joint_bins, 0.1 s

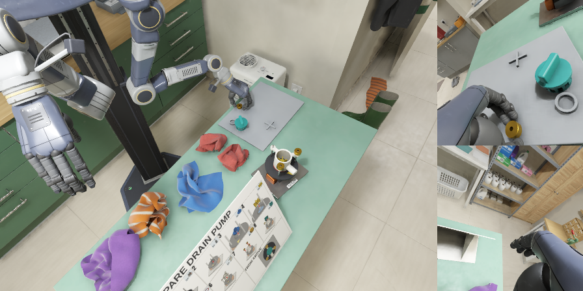R joints -38 83 23 81 -44 -116 -9, 544 -60 527, 0 0 -100, 100 0 0, 96, tips 15 -12 123, 21 106 124, 4 106 125, -13 107 122, -28 104 102. L joints 89 -15 3 100 30 -59 -53, 162 485 23, 0 0 -100, -68 -74 0, 27, tips 15 -25 124, 24 -67 125, 6 -67 125, -10 -40 66, -21 -39 59. Torso joints 762. Base. Camera 929 82 966, -54 20 -82, 44 90 -7

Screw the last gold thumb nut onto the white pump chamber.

128 128 128 128 128 128 128 255 128 128 128 128 128 128 128 128 128 128 128 128 128 128 128 128 128 128 128 128 128 128 54 128 128 128 128 130 128 128 129 128 128 128 128 128 128 128 128 128 128 128
